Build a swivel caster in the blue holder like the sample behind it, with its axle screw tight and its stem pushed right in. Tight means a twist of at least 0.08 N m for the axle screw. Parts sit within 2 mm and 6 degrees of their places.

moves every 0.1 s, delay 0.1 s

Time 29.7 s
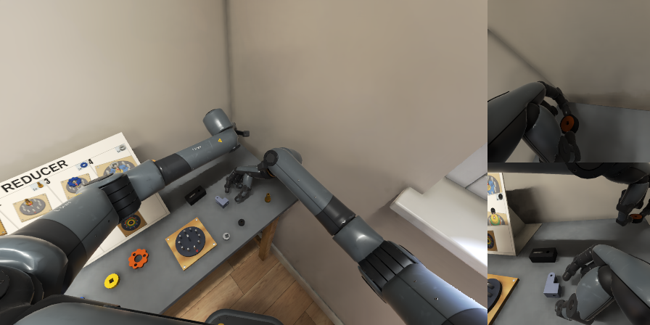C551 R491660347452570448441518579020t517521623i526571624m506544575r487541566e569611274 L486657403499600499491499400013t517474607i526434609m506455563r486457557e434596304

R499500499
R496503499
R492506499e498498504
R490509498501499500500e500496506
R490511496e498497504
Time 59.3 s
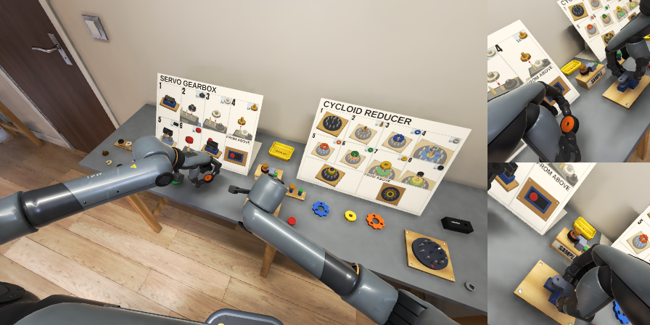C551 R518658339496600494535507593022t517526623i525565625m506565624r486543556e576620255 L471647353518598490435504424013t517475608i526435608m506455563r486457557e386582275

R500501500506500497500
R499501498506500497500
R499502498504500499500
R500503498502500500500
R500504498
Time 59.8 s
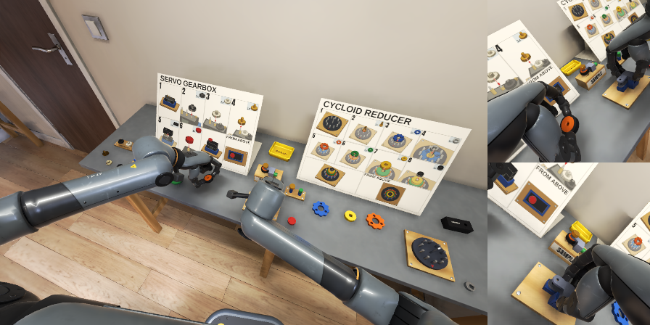C551 R518658339499600502535499594022t517526623i525565625m506565624r486543556e576620254 L471647353518598490435504424013t517475608i526435608m506455563r486457557e386582275

hold
hold
Rt501513497i500494499m500494498
Rt500505499i500497499m500497499
Rt500499500i500500499m500501500
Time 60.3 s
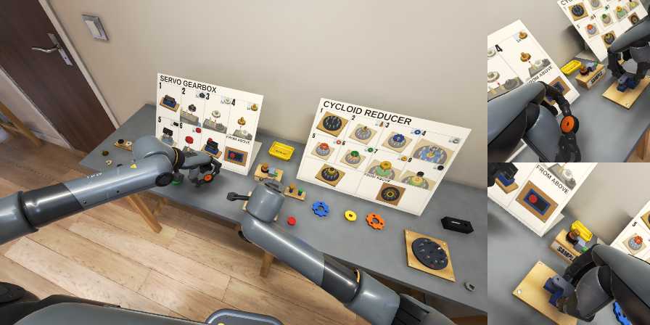C551 R518659339499600503535498594022t517526623i525565625m506565624r486543556e576620253 L471647353518598490435504424013t517475608i526435608m506455563r486457557e386582275

Ri500501500
Rt500498500i500501500m500501500
Rt500498500i500502500m500502500
R500500500t500495500i500505500m500505500r500500501
Rt500492500i501511500m500510500r500499505
Ri501508500m500508500r500497506
Rr500498507
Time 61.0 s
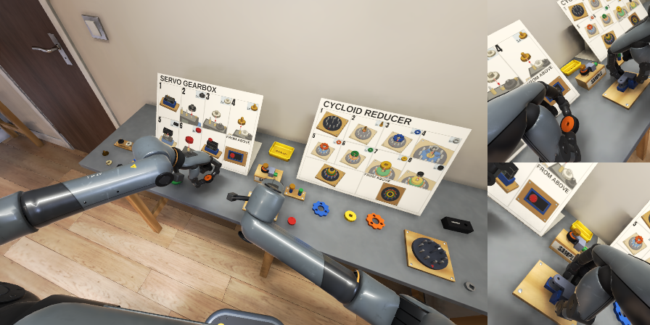C551 R518659339499600502535498594035t516520623i526573625m506572625r487542558e576620253 L471647353518598490435504424013t517475608i526435608m506455563r486457557e386582275

Rr500499505
Rr500500504
hold
hold
Rr500500501
R500495500
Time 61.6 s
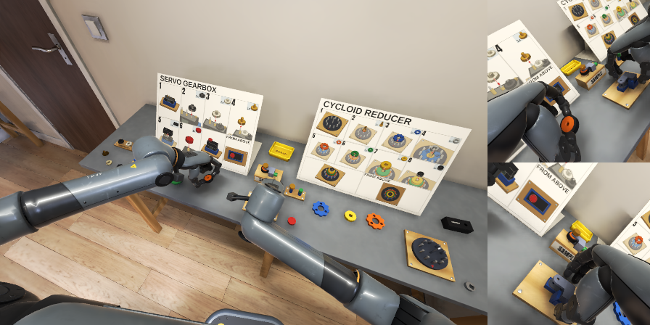C551 R518659339499600502535498594044t516516623i526577625m506577625r487540566e576620253 L471647353518598490435504424013t517475608i526435608m506455563r486457557e386582275

R501490500 L501500500
R502481499 L509500498500498501500
R505474497e507497502 L519500496501494503500
R520476491502498504500 L536500492503489507500
R538483484504494509500 L551500489504484510500
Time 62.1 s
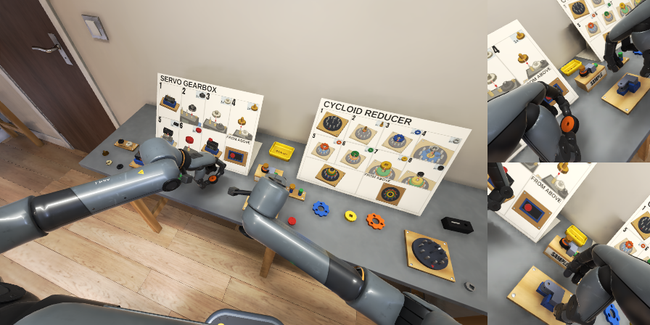C551 R519652338499600503535498594044t516516623i526577625m506577625r487540567e578620254 L475647352517598491438503422013t517475608i526435608m506455563r486457557e388585275

R555493477505491513500 L557500488504482510500
R563499473506490516500 L555502489505482509500
R553500476506491515500e551467436 L541508491504487507500e541527511
R536499483505493511500e535469456 L525513493502493504500
R517499492503497506500 L512519497501497502500
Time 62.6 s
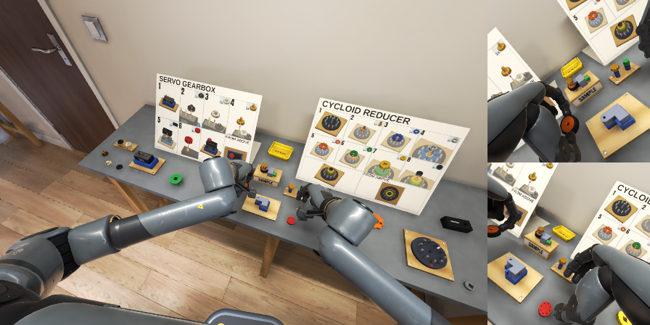C550 R545647327473596511520495598044t516516623i526577625m506577625r487540567e603610226 L500650347501600500463501407013t517475608i526435608m506455563r486457557e409607280

R505500498501499502500 L506522499
L505522499
R501501500 L506521499
L505517499
L503512499
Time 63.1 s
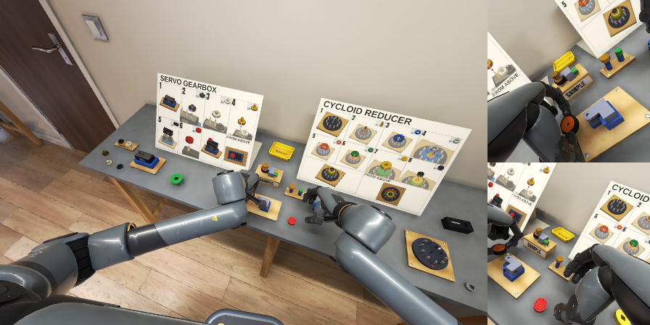C551 R549647326470595512519494598044t516516623i526577625m506577625r487540567e608605220 L505661346500600501464501407013t517475608i526435608m506455563r486457557e416611279

L501506499
hold
hold
hold
L502501499499500500500
L504502498498500500500
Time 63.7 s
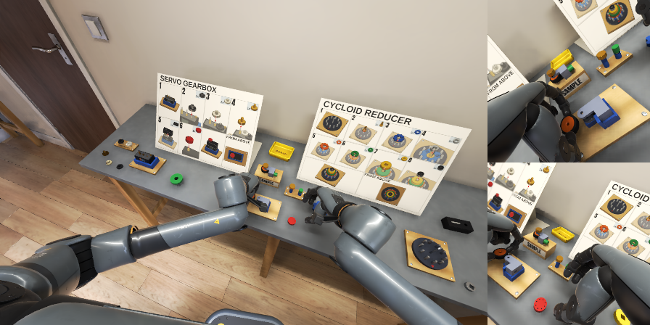C551 R549647326470595512519494598044t516516623i526577625m506577625r487540567e608605220 L505663345500600501465501407013t517475608i526435608m506455563r486457557e417612278

L505501497
L506500497
L506500497
L507499497
L508499497
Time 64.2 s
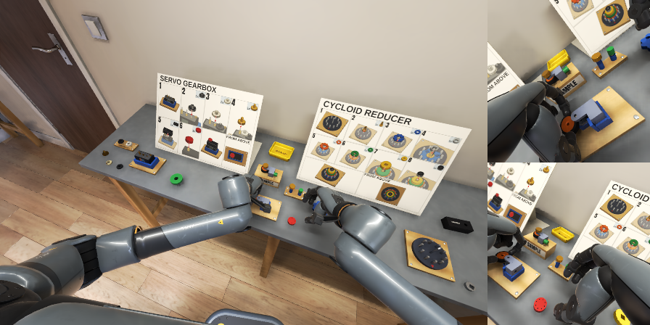C551 R549647326470595512519494598044t516516623i526577625m506577625r487540567e608605220 L508664344500600499465499406013t517475608i526435608m506455563r486457557e419613279

L508500497
L506501497
L505501497
L504500498
hold
